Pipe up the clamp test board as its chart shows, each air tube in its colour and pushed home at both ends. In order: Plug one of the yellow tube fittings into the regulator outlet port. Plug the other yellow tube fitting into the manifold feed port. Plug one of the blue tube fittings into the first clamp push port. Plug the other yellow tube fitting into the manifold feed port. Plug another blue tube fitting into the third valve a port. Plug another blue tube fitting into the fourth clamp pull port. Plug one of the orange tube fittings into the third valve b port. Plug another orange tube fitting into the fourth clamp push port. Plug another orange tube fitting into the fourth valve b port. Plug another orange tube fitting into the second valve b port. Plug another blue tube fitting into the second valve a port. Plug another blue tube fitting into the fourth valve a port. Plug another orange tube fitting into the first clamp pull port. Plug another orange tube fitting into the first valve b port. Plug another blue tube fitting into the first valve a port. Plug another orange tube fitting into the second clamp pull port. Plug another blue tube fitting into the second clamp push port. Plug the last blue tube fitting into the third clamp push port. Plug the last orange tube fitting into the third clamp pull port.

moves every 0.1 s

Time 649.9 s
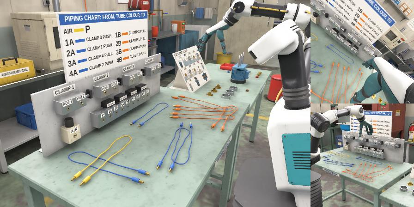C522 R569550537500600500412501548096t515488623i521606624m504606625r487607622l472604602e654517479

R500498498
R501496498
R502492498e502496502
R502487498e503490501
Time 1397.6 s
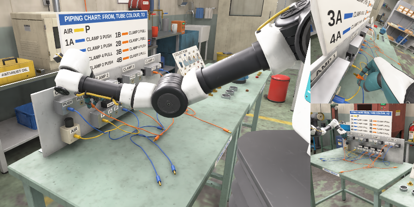C522 R442587459477596516556500583001t515536624i516560626m506544566r490542559l479541554e513556401

hold
hold
hold
hold
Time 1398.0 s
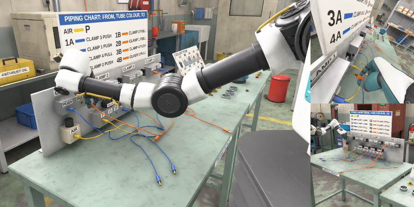C522 R442587459477596516556500583001t515536624i516560626m506544566r490542559l479541554e513556401

hold
hold
hold
hold
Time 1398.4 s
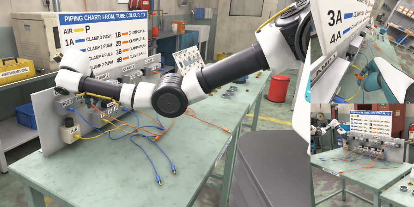C522 R442587459477596516556500583001t515536624i516560626m506544566r490542559l479541554e513556401

hold
hold
hold
hold
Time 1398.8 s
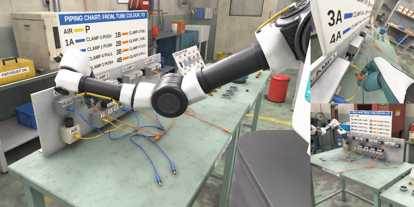C522 R442587459477596516556500583001t515536624i516560626m506544566r490542559l479541554e513556401

hold
hold
hold
hold
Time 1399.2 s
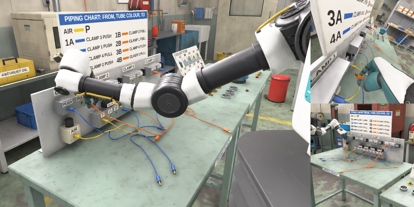C522 R442587459477596516556500583001t515536624i516560626m506544566r490542559l479541554e513556401

hold
hold
hold
hold
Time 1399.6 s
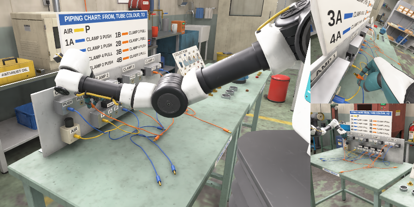C522 R442587459477596516556500583001t515536624i516560626m506544566r490542559l479541554e513556401

hold
hold
hold
hold
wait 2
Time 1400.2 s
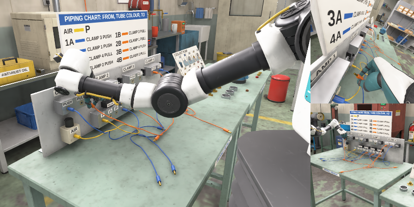C522 R442587459477596516556500583001t515536624i516560626m506544566r490542559l479541554e513556401

hold
hold
hold
hold
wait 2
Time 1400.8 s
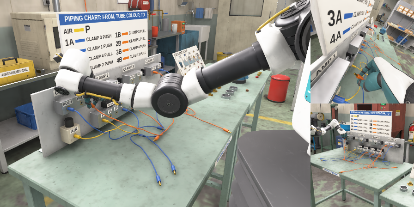C522 R442587459477596516556500583001t515536624i516560626m506544566r490542559l479541554e513556401

hold
hold
hold
hold
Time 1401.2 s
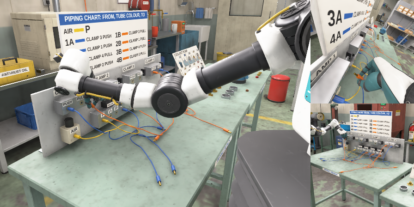C522 R442587459477596516556500583001t515536624i516560626m506544566r490542559l479541554e513556401

hold
hold
hold
hold
hold
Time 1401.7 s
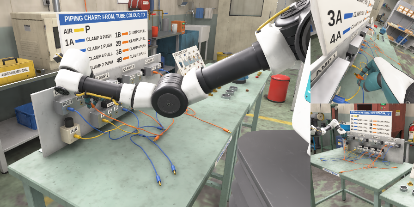C522 R442587459477596516556500583001t515536624i516560626m506544566r490542559l479541554e513556401

hold
hold
hold
hold
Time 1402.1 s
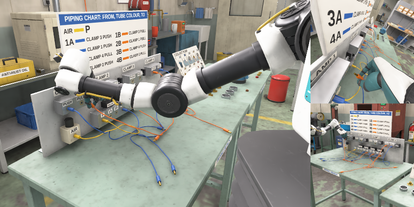C522 R442587459477596516556500583001t515536624i516560626m506544566r490542559l479541554e513556401

hold
hold
hold
hold
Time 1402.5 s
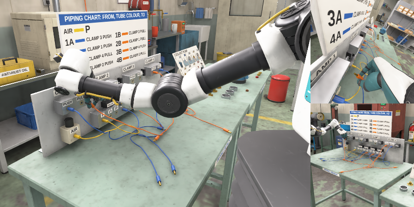C522 R442587459477596516556500583001t515536624i516560626m506544566r490542559l479541554e513556401

hold
hold
hold
hold
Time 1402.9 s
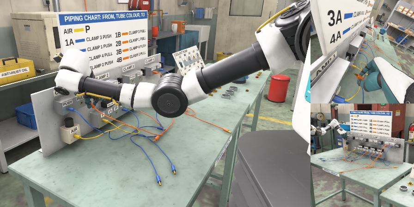C522 R442587459477596516556500583001t515536624i516560626m506544566r490542559l479541554e513556401

hold
hold
hold
hold
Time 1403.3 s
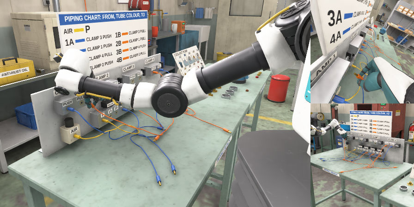C522 R442587459477596516556500583001t515536624i516560626m506544566r490542559l479541554e513556401

hold
hold
hold
hold
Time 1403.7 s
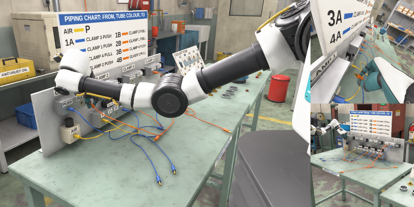C522 R442587459477596516556500583001t515536624i516560626m506544566r490542559l479541554e513556401

hold
hold
hold
hold
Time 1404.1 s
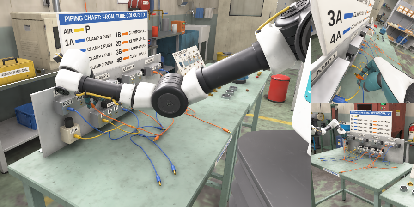C522 R442587459477596516556500583001t515536624i516560626m506544566r490542559l479541554e513556401

hold
hold
hold
hold
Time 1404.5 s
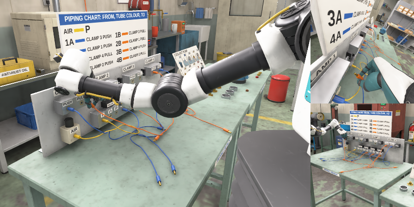C522 R442587459477596516556500583001t515536624i516560626m506544566r490542559l479541554e513556401

hold
hold
hold
hold
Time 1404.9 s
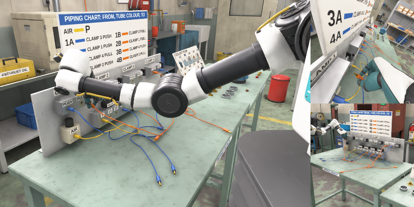C522 R442587459477596516556500583001t515536624i516560626m506544566r490542559l479541554e513556401

hold
hold
hold
hold
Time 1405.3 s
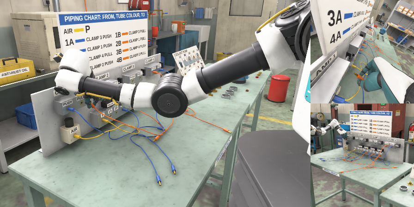C522 R442587459477596516556500583001t515536624i516560626m506544566r490542559l479541554e513556401

hold
hold
hold
hold
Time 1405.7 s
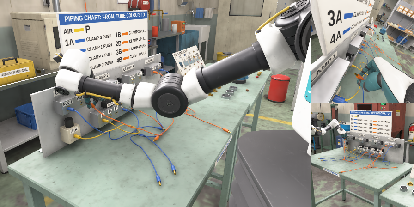C522 R442587459477596516556500583001t515536624i516560626m506544566r490542559l479541554e513556401

hold
hold
hold
hold
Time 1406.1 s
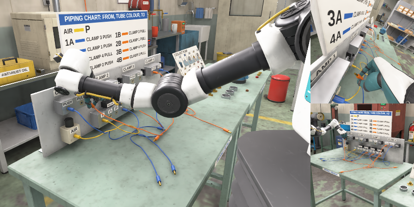C522 R442587459477596516556500583001t515536624i516560626m506544566r490542559l479541554e513556401

hold
hold
hold
hold
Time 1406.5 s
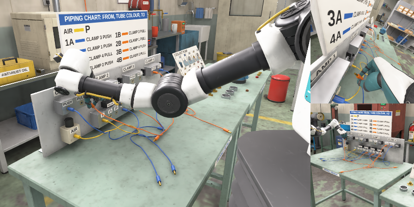C522 R442587459477596516556500583001t515536624i516560626m506544566r490542559l479541554e513556401

hold
hold
hold
hold
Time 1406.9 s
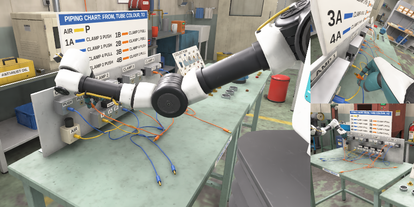C522 R442587459477596516556500583001t515536624i516560626m506544566r490542559l479541554e513556401

hold
hold
hold
hold
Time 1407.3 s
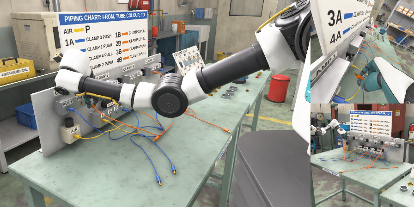C522 R442587459477596516556500583001t515536624i516560626m506544566r490542559l479541554e513556401

hold
hold
hold
hold
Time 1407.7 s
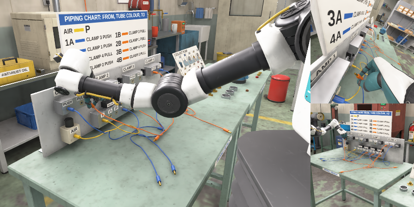C522 R442587459477596516556500583001t515536624i516560626m506544566r490542559l479541554e513556401

hold
hold
hold
hold
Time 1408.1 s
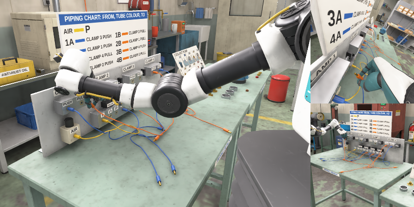C522 R442587459477596516556500583001t515536624i516560626m506544566r490542559l479541554e513556401

hold
hold
hold
hold
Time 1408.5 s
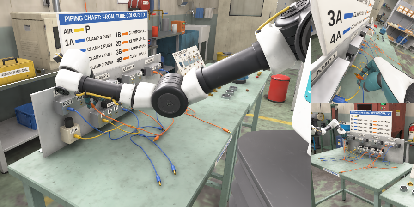C522 R442587459477596516556500583001t515536624i516560626m506544566r490542559l479541554e513556401

hold
hold
hold
hold
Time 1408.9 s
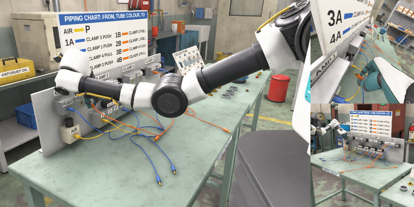C522 R442587459477596516556500583001t515536624i516560626m506544566r490542559l479541554e513556401

hold
hold
hold
hold
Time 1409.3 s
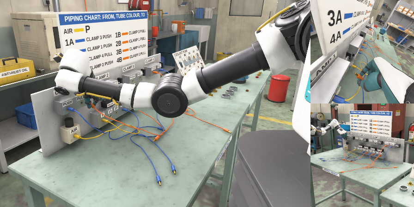C522 R442587459477596516556500583001t515536624i516560626m506544566r490542559l479541554e513556401

hold
hold
hold
hold
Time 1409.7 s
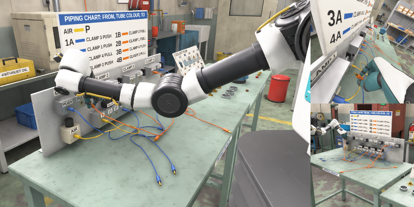C522 R442587459477596516556500583001t515536624i516560626m506544566r490542559l479541554e513556401

hold
hold
hold
hold
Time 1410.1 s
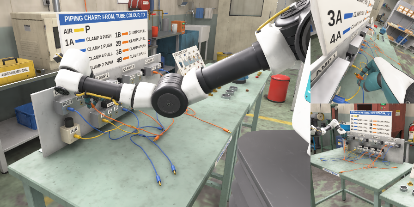C522 R442587459477596516556500583001t515536624i516560626m506544566r490542559l479541554e513556401

hold
hold
hold
hold
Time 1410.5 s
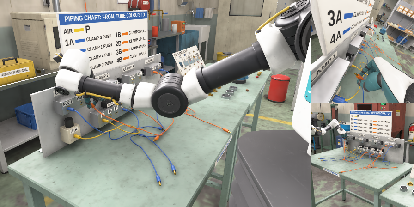C522 R442587459477596516556500583001t515536624i516560626m506544566r490542559l479541554e513556401

hold
hold
hold
hold
hold
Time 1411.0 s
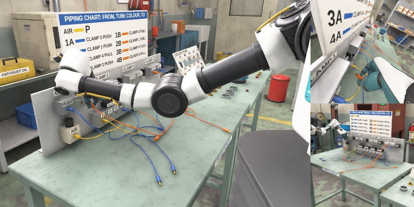C522 R442587459477596516556500583001t515536624i516560626m506544566r490542559l479541554e513556401

hold
hold
hold
hold
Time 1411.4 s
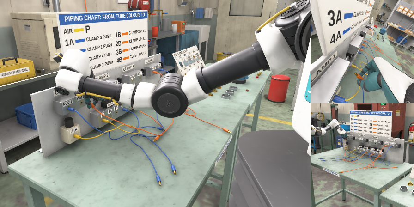C522 R442587459477596516556500583001t515536624i516560626m506544566r490542559l479541554e513556401

hold
hold
hold
hold
